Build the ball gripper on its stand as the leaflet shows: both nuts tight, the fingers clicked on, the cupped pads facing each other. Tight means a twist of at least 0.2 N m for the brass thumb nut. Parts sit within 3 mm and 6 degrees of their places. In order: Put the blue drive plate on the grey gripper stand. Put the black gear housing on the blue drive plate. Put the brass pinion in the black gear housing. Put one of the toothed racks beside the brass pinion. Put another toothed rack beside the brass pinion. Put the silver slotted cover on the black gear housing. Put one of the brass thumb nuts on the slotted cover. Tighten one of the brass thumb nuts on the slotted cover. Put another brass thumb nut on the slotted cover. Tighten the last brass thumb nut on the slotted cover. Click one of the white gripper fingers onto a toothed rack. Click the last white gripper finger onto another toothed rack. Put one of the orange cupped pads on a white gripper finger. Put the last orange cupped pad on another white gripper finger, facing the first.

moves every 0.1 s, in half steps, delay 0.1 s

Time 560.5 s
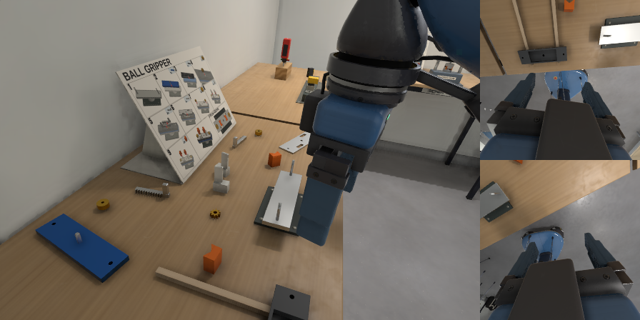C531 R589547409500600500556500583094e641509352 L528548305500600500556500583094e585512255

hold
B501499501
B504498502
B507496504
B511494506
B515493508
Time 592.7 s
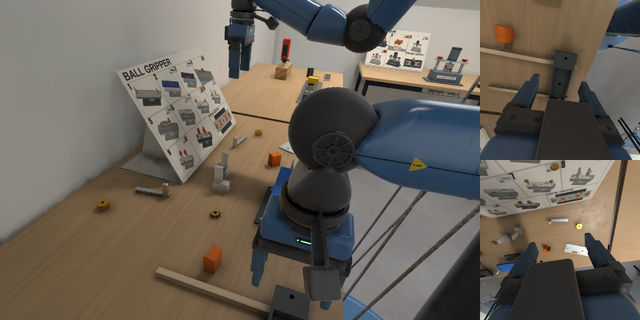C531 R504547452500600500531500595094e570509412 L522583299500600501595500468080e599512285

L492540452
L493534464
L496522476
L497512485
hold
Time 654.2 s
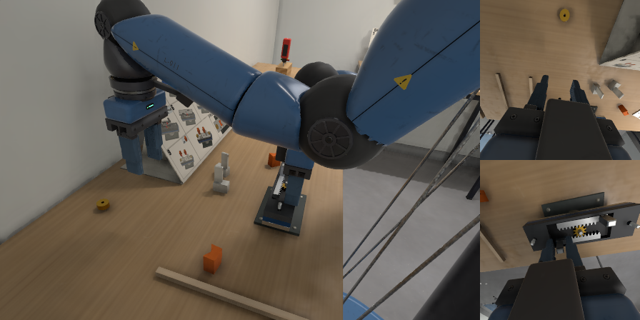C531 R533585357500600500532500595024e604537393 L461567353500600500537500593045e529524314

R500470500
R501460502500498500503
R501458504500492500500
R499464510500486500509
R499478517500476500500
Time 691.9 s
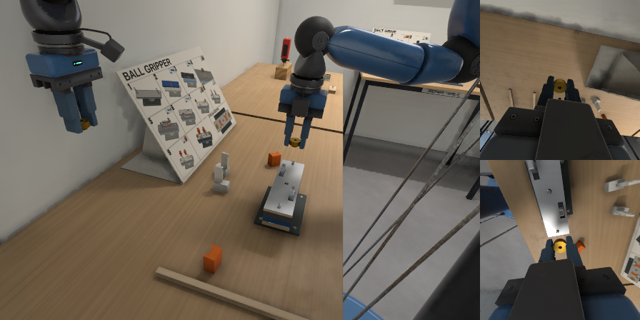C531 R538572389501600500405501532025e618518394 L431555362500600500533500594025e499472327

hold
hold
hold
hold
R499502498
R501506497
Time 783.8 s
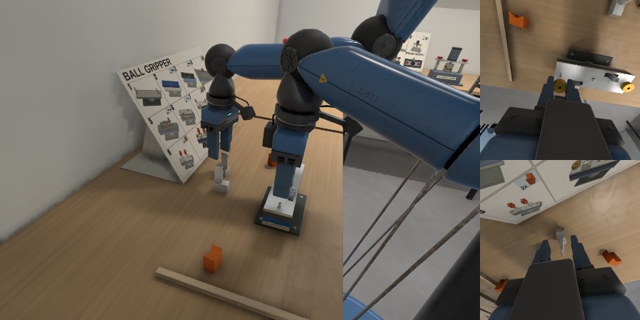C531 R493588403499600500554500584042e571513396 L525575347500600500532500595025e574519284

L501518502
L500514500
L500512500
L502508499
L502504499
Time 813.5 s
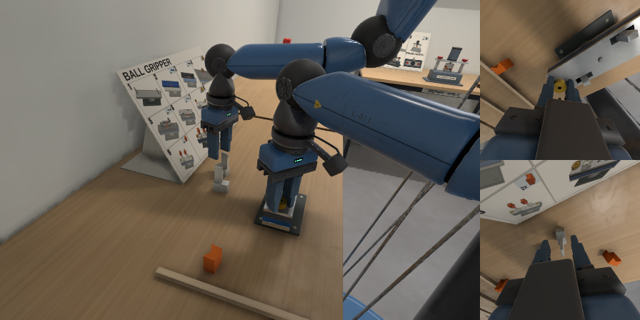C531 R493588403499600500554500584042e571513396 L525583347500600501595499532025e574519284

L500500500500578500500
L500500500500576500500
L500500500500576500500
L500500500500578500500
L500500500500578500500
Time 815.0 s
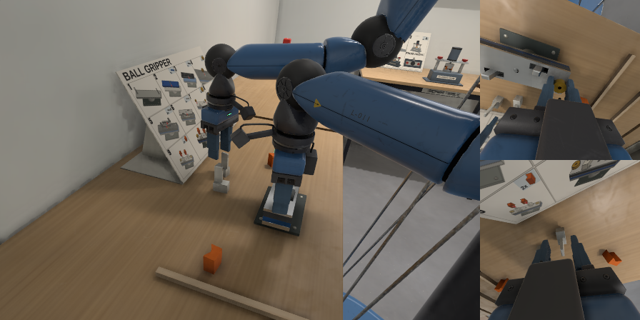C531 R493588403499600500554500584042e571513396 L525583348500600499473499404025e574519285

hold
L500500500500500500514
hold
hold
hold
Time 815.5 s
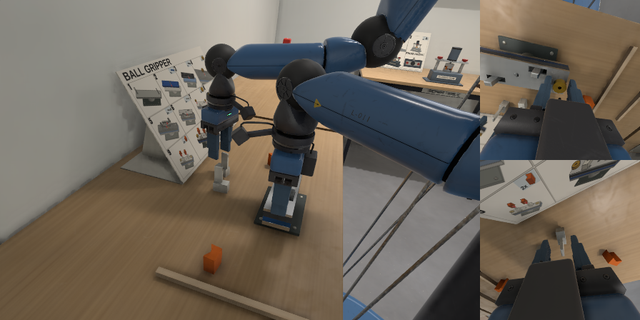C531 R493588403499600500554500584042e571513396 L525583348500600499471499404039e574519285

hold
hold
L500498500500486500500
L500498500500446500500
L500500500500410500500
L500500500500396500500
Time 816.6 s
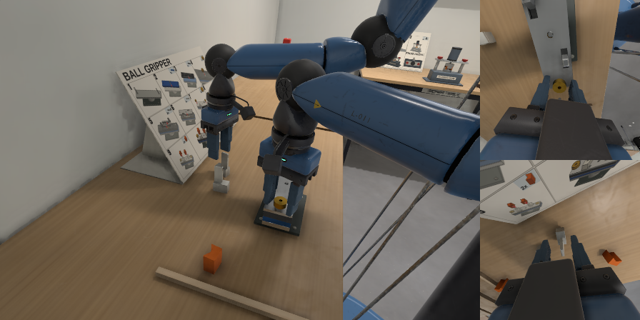C531 R493588403499600500554500584042e571513396 L525583347501600500589500455039e574519284

L500498500500394500500
L499498498500394500500
L500500500500394500500
L500500500500394500500
L500500500500394500500
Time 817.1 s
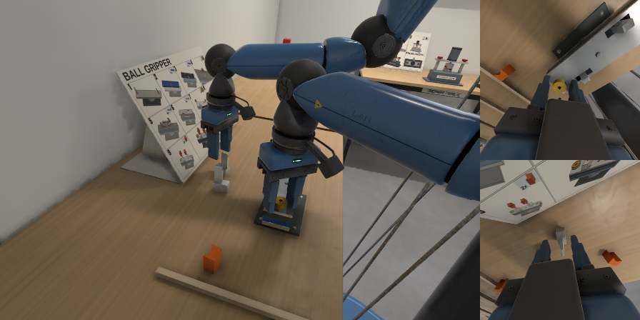C531 R493588403499600500554500584042e571513396 L525583347500600500585500553039e574519284

L500500500502394499500
L502500499502398499500
L502500499500430500500
L500500500500472500500
hold
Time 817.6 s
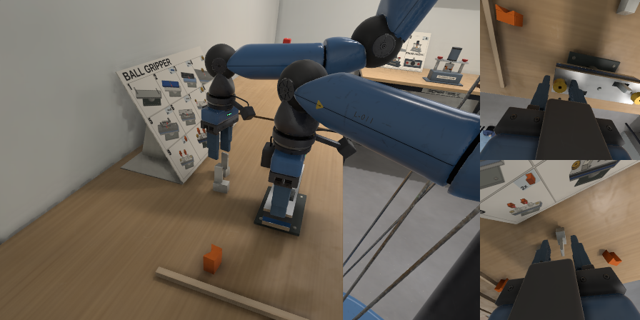C531 R493588403499600500554500584042e571513396 L526583347500600501529499596039e574519284

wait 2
L500498500500502500497
L500498500500500500497
hold
L500500500500500500497
hold
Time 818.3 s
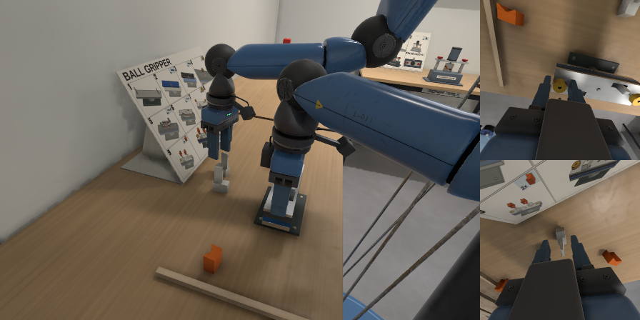C531 R493588403499600500554500584042e571513396 L525583347500600501529499596033e574519284

L500500500500500500497
hold
L500500500500500500497
hold
L500500500500500500497
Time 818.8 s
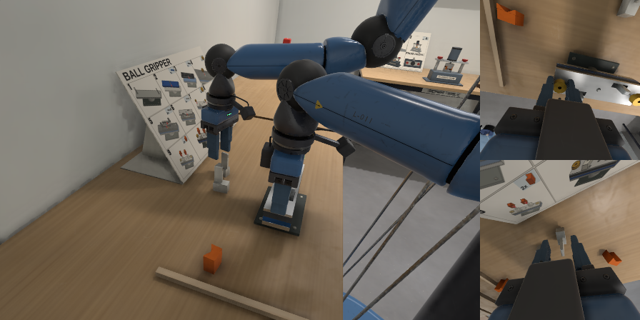C531 R493588403500600500554500584042e571513396 L525583347500600501529499596027e574519284

hold
L500498500500500500497
hold
L500498500500500500497
L500498500500500500497
L500498500500500500497
L500498500500500500497
L500498500500500500497
L500498500500500500497
L500498500500500500497
L500498500500500500497
L500498500500502500497
L500498500500528500497
L500500500500558500497
L500500500500574500500
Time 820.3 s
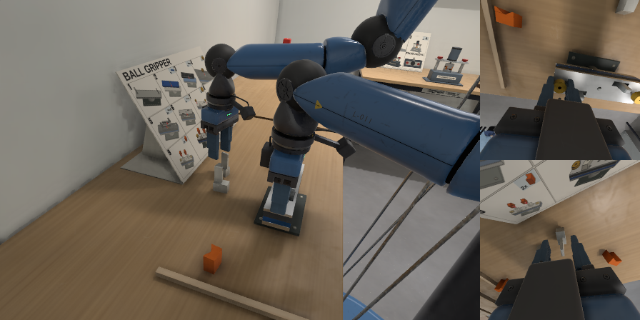C531 R493588403500600500554500584042e571513396 L525583347500600501543499590025e574519284

L500500500500578500497
L500500500500578500497
L500500500500578500497
L500500500500578500500
L500500500500576500500
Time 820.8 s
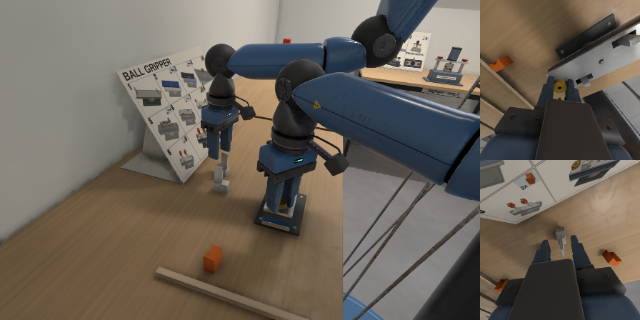C531 R493588403499600500554500584042e571513396 L525583347501600501593499537025e574519284

L500500500500576500500
L500500500500578500500
L500500500500578500500
L500500500500578500500
L500500500500578500500
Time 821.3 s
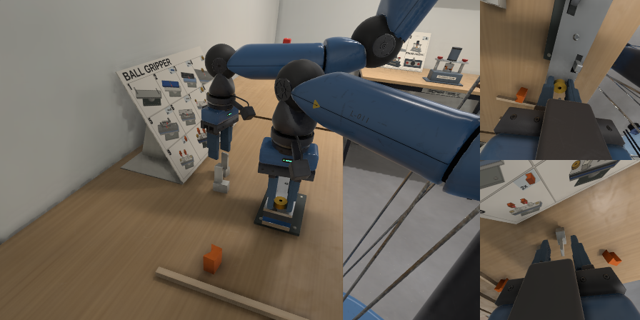C531 R493588403499600500554500584042e571513396 L525584347501600500593499465025e573519285

L500500500500578500500
L500500500500578500500
L500500500500578500500
L500500500500578500500
L500500500500576500500
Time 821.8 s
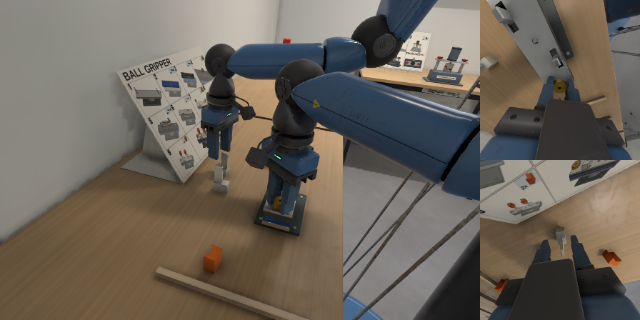C531 R493588403499600500554500584042e571513396 L525584348501600499544499410025e573519285

L500500500500576500500
L500500500500578500500
L500500500500576500500
L500498500500550500500
L500498500500520500500
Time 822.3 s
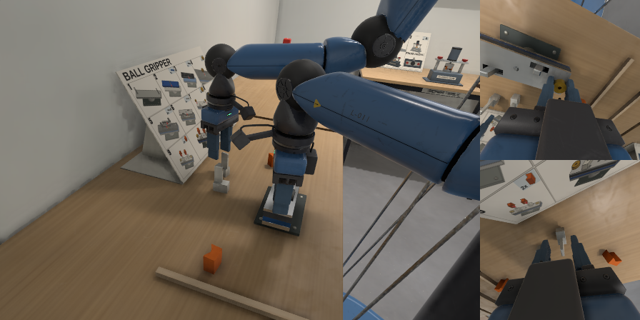C531 R493588403499600500554500584042e571513396 L525584348500600499475499403025e573519285

hold
hold
L500500500500500500515
L500500500500500500514
hold
hold
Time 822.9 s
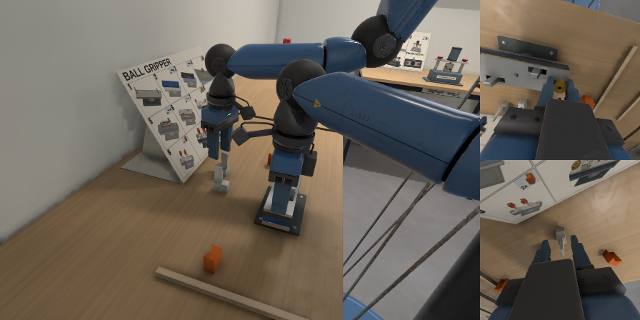C531 R493588403499600500554500584042e571513396 L525584348500600499471499404036e573519285

hold
hold
hold
L502498499500482500500
L502498499500442500500
L500500500500408500500
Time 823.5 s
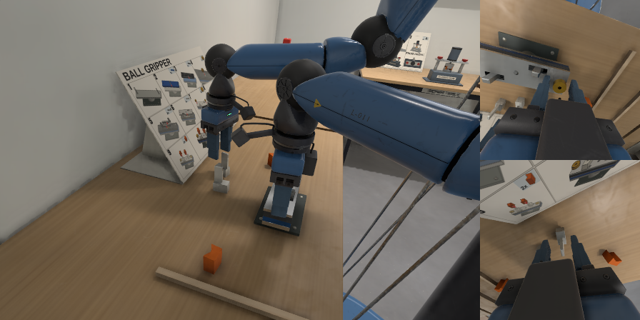C531 R493588403499600500554500584042e571513396 L525583348500600499491499400039e573519285

L500500500500396500500
L500500500500394500500
L500500500500394500500
L500500500500394500500
L500500500500394500500
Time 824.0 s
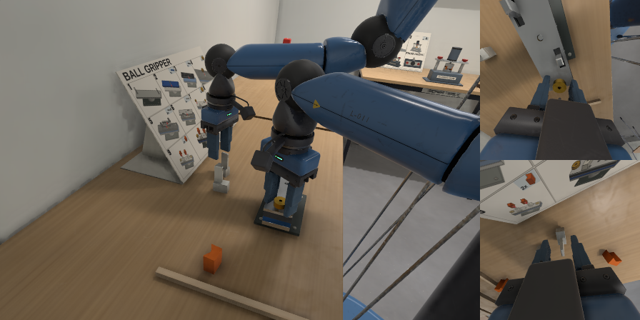C531 R493588403500600500554500584042e571513396 L525584347501600500579499439039e574519285

L500498500500394500500
L501498502500394500500
L501500502500394500500
L500500500500394500500
L500500500500394500500
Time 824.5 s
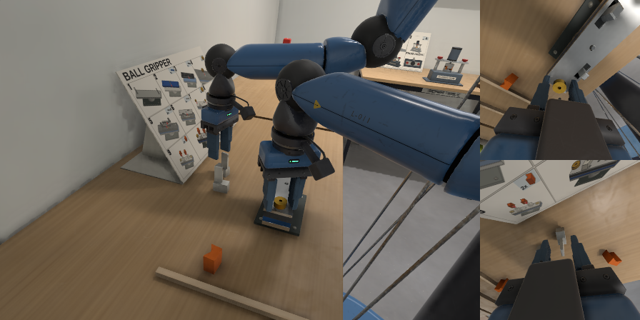C531 R493588403500600500554500584042e571513396 L525584347501600501593499536039e574519284

L500500500500394500500
L502500499502394499500
L502500499502398499500
L500500500500434500500
hold
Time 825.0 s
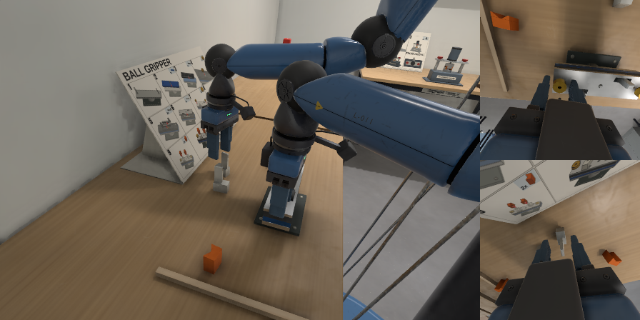C531 R493588403499600500554500584042e571513396 L526584347500600501531499595039e574519284

L498498501500496500500
hold
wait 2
L502500499500502500497
L502500499500500500497
L500500500500500500500
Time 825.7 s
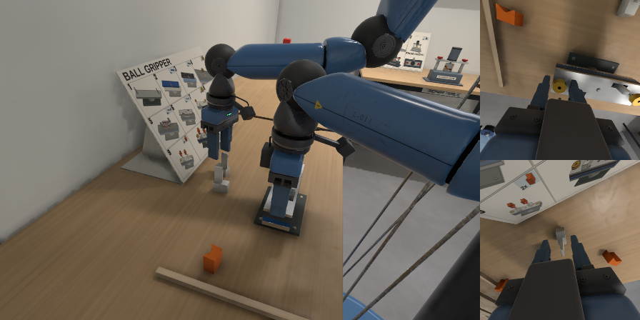C531 R493588403500600500554500584042e571513396 L525584347500600501529499596039e574519284

hold
L500500500500500500497
hold
L500500500500500500497
hold
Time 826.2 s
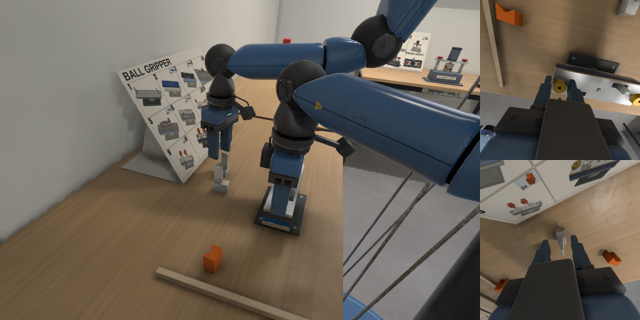C531 R493588403500600500554500584042e571513396 L525584347500600501529499596030e574519284

L500498500500500500497
hold
L500500500500500500497
hold
L500500500500500500497
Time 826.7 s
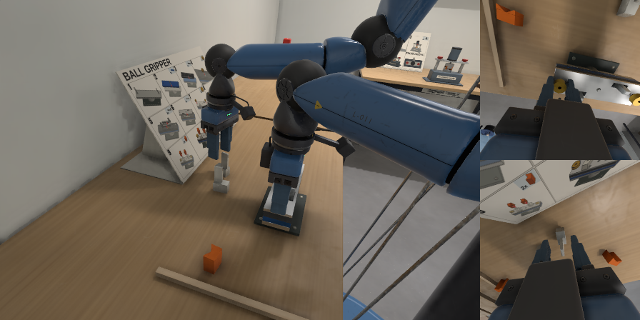C531 R493588403499600500554500584042e571513396 L525583347500600501529499596025e574519284

hold
L500500500500500500497
L500500500500500500497
L500500500500500500497
L500500500500500500497
L500500500500500500497
L500500500500500500497
L500500500500500500497
L500500500500500500497
L500500500500500500497
L500500500500516500497
L500500500500546500497
L500500500500568500497
L500500500500576500500
L500500500500578500500
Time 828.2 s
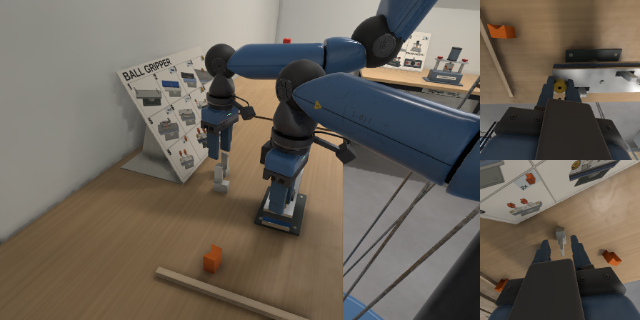C531 R493588403499600500554500584042e571513396 L525583347501600501563499578025e574519284

L500500500500578500500
L500500500500578500500
L500500500500578500500
L500500500500578500500
L500500500500578500500
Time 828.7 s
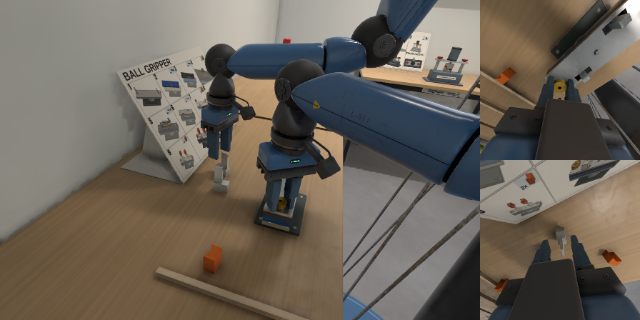C531 R493588403499600500554500584042e571513396 L525584347501600500599499514025e574519285

L500500500500578500500
L500500500500578500500
L500500500500578500500
L500500500500576500500
L500500500500576500500
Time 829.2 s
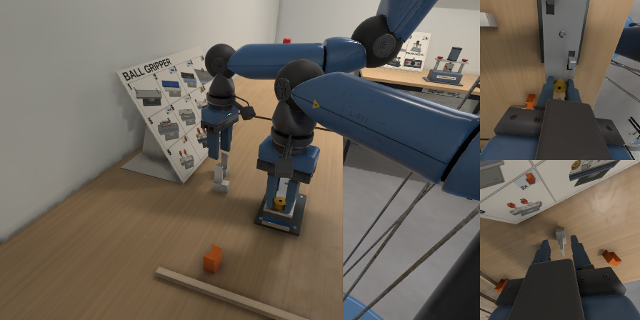C531 R493588403499600500554500584042e571513396 L525584348501600500582499443025e573519285

L500500500500578500500
L500500500500578500500
L500500500500578500500
L500500500500578500500
L500500500500578500500
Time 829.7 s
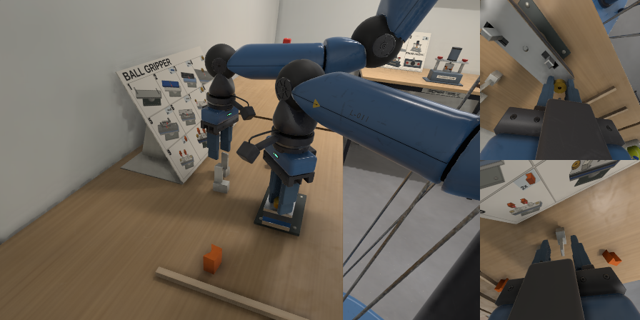C531 R493588403499600500554500584042e571513396 L525584348500600499521499402025e573519285

L500500500500578500500
L500500500500562500500
L500500500500530500500
L500500500500508500500
hold
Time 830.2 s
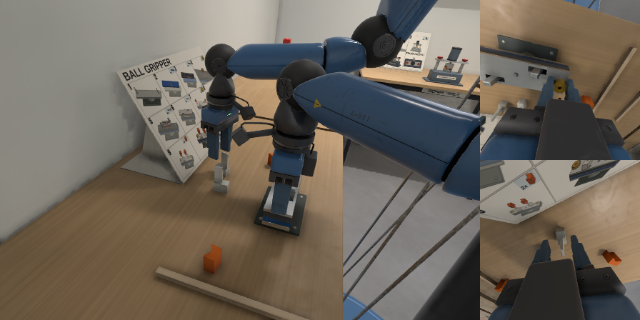C531 R493588403499600500554500584042e571513396 L525584348500600499471499404025e573519285

hold
L500500500500500500514
hold
hold
hold
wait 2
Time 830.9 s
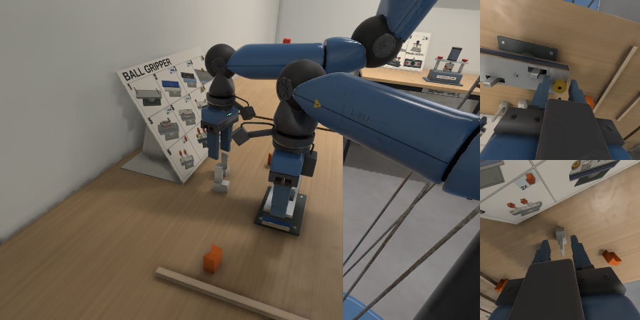C531 R493588403500600500554500584042e571513396 L525584348500600499471499404039e573519285

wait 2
L500498500500480500500
L500500500500436500500
L500500500500406500500
L500500500500396500500
L500498500500394500500
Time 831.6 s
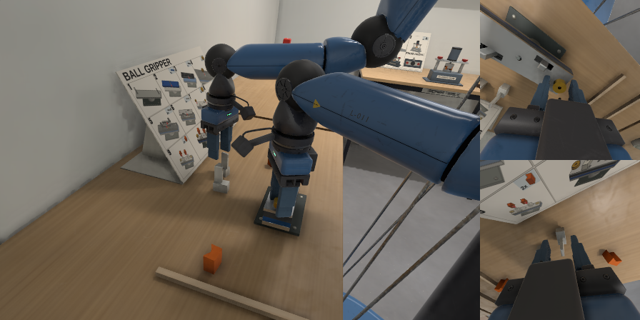C531 R493588403500600500554500584042e571513396 L525584348501600499532499405039e573519285

L502500499500394500500
L502500499500394500500
L501500502500394500500
L501498502500394500500
L500500500500394500500
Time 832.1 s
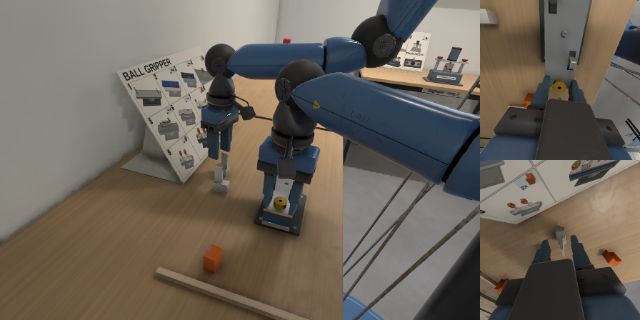C531 R493588403499600500554500584042e571513396 L525584347501600500597499478039e574519285

L500500500500394500500
L500500500500394500500
L500500500500394500500
L500500500500394500500
L500498500502394499500
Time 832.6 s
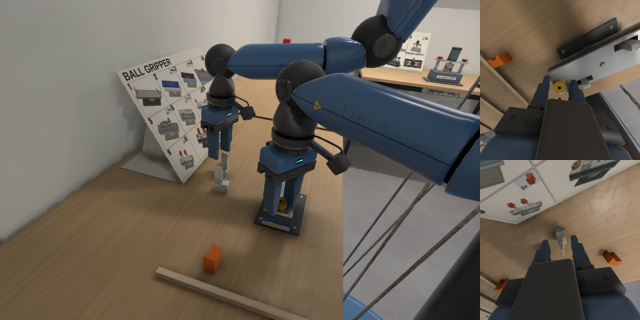C531 R493588403499600500554500584042e571513396 L525584347500600501570499572039e574519284

L500498500502402499500
L500500500500440500500
L500500500500480500500
hold
L500500500500500500500
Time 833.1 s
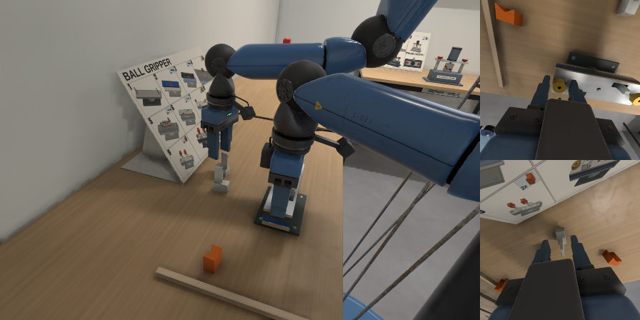C531 R493588403500600500554500584042e571513396 L525584347500600502529498596039e574519284

L502500499
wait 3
L500500500500500500497
L500500500500500500497
hold
L500498500500500500497
hold
L500500500500500500497
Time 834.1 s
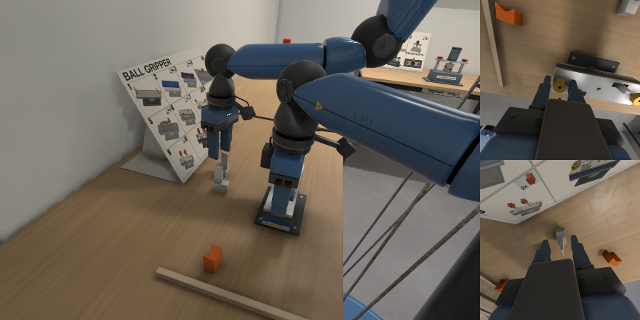C531 R493588403500600500554500584042e571513396 L526584347500600501529499596036e574519284

hold
L500500500500500500497
hold
L500498500500500500497
hold
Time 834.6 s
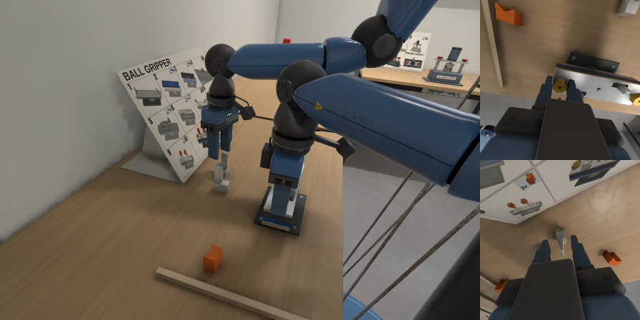C531 R493588403500600500554500584042e571513396 L525584347500600501529499596027e574519284

L500500500500500500497
hold
L500500500500500500497
hold
L500500500500500500497
L500500500500500500497
L500500500500500500497
L500500500500500500497
L500500500500500500497
L500500500500500500497
L500500500500500500497
L500500500500500500497
L500500500500518500497
L500500500500550500497
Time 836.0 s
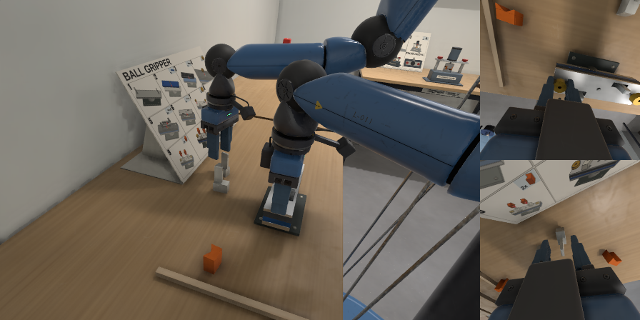C531 R493588403499600500554500584042e571513396 L525583347500600501535499594025e574519284

L500500500500570500497
L500500500500576500497
L500500500500578500497
L500500500500578500497
L500500500500578500497
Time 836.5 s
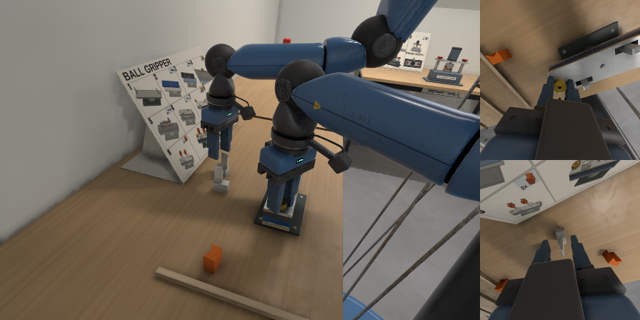C531 R493588403499600500554500584042e571513396 L525584347501600501588499548025e574519284

L500500500500578500500
L500500500500578500500
L500500500500578500500
L500500500500578500500
L500500500500578500500
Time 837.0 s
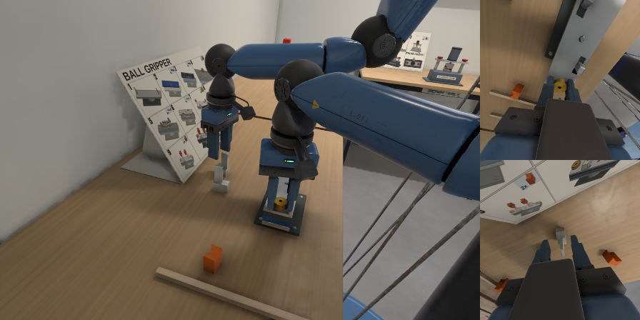C531 R493588403499600500554500584042e571513396 L525584347501600500597499475025e573519285

L500500500500578500500
L500500500500578500500
L500500500500576500500
L500500500500576500500
L500500500500578500500
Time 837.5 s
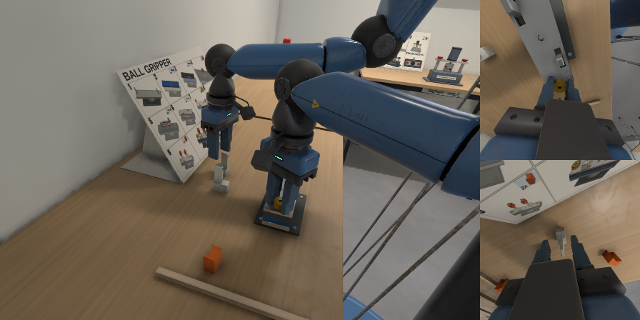C531 R493588403499600500554500584042e571513396 L525584348501600499554499416025e573519285

L500500500500578500500
L500500500500578500500
L500500500500578500500
L500500500500578500500
L500500500500560500500
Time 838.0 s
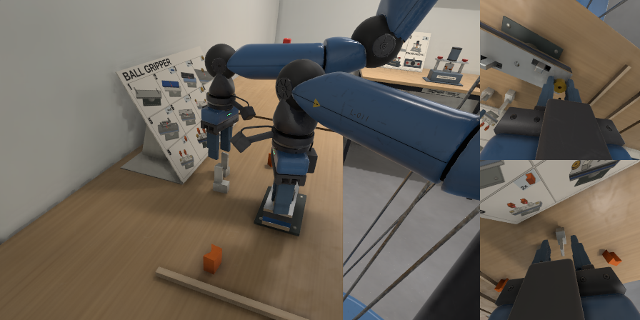C531 R493588403499600500554500584042e571513396 L525584348500600499483499402025e573519285

L500500500500528500500
hold
hold
L500500500500500500514
hold
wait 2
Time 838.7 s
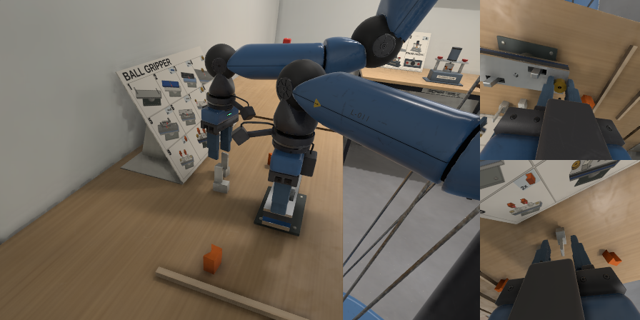C531 R493588403499600500554500584042e571513396 L525584348500600499470499405026e573519285

hold
hold
hold
L500498500500476500500
L500498500500432500500
L502500499500404500500
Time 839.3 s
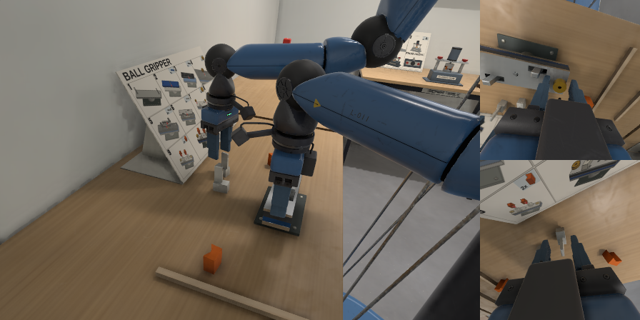C531 R493588403499600500554500584042e571513396 L525584348500600499485499401039e573519285

L502500499500396500500
L500500500500394500500
L501500502500394500500
L501500502500394500500
L500500500500394500500
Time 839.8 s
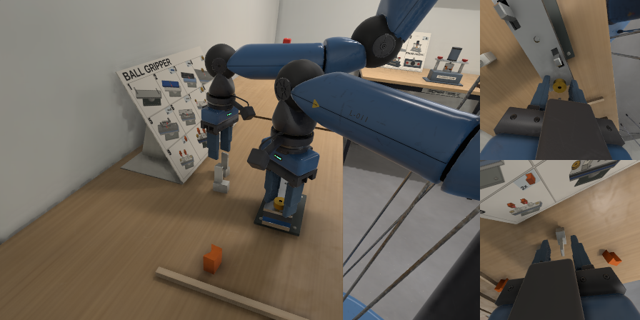C531 R493588403500600500554500584042e571513396 L525584348501600499575499434039e573519285

L500500500500394500500
L502498499500394500500
L502498499500394500500
L500500500500394500500
L500500500500394500500
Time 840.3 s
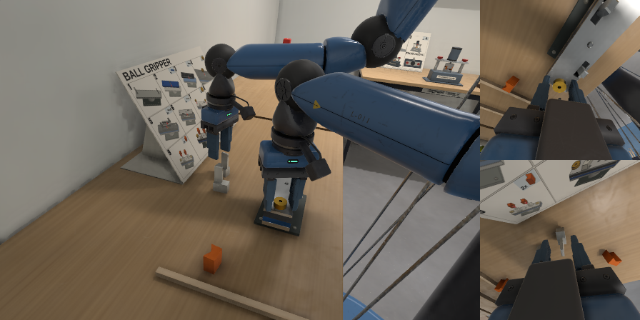C531 R493588403499600500554500584042e571513396 L525584347501600501595499530039e574519284

L500500500500394500500
L500500500502394499500
L500500500502404499500
L500500500500444500500
L501498502500482500500
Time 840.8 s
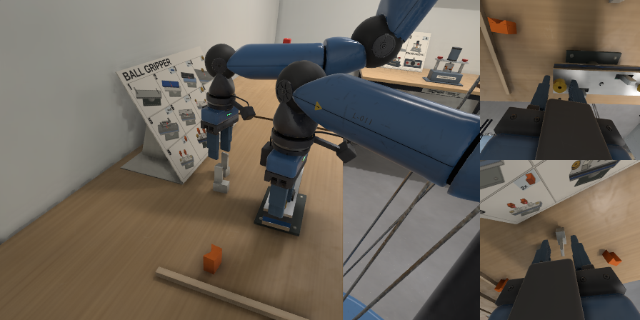C531 R493588403500600500554500584042e571513396 L525584347501600502533498594039e574519284

hold
L500500500
hold
hold
L500500500500500500497
L500500500500500500497
